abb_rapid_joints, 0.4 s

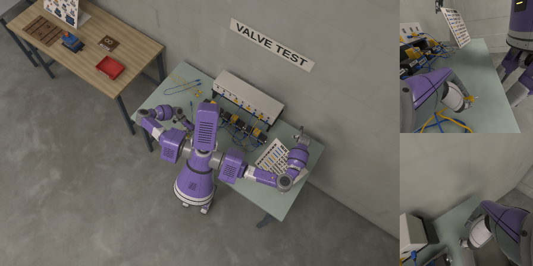R joints 61 101 -40 95 96 -66 78, 421 -522 325, 30 54 -79, 38 -82 -42, 14, tips 15 27 124, 15 68 125, 7 43 74, -10 40 66. L joints 79 68 -96 107 120 -55 -56, 278 194 62, -43 -6 -90, -14 99 0, 0, tips 14 -37 124, 15 -59 126, 7 -44 63, -10 -42 56. Torso joints 494. Base. Camera -582 -171 2198, 39 12 -91, 35 -94 2
T_ROB_R: MoveAbsJ [61.5,101.4,-40.4,94.7,96.2,-65.6,78.3], vmax, fine, tool0;
T_ROB_R: g_MoveTo 13.8;
T_ROB_R: Set_thumb [15.2,26.8,123.8];
T_ROB_R: Set_index [15.2,68.0,125.1];
T_ROB_R: Set_middle [6.6,43.3,73.5];
T_ROB_R: Set_ring [-9.9,39.7,66.1];
T_ROB_L: MoveAbsJ [78.7,67.6,-96.4,106.7,119.6,-55.0,-55.9], vmax, fine, tool0;
T_ROB_L: g_MoveTo 0.2;
T_ROB_L: Set_thumb [14.3,-36.6,124.2];
T_ROB_L: Set_index [15.5,-59.4,126.0];
T_ROB_L: Set_middle [6.6,-44.4,63.0];
T_ROB_L: Set_ring [-10.1,-42.1,56.2];
Set_torso [494.5];
Set_base [0.0,0.0,0.0];

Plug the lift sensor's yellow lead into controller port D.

T_ROB_R: Set_thumb [15.4,26.7,123.8];
T_ROB_R: Set_index [15.1,67.6,125.0];
T_ROB_R: Set_middle [6.6,43.4,73.7];
T_ROB_R: Set_ring [-9.9,39.8,65.4];
T_ROB_L: MoveAbsJ [82.4,71.1,-94.6,113.7,116.3,-49.5,-38.6], vmax, fine, tool0;
T_ROB_L: g_MoveTo 0.0;
T_ROB_L: Set_thumb [18.1,-60.6,114.5];
T_ROB_L: Set_index [20.5,-34.2,115.1];
T_ROB_L: Set_middle [6.5,-44.4,62.8];
T_ROB_L: Set_ring [-10.0,-41.3,56.7];
Set_base [-0.1,0.0,0.0];
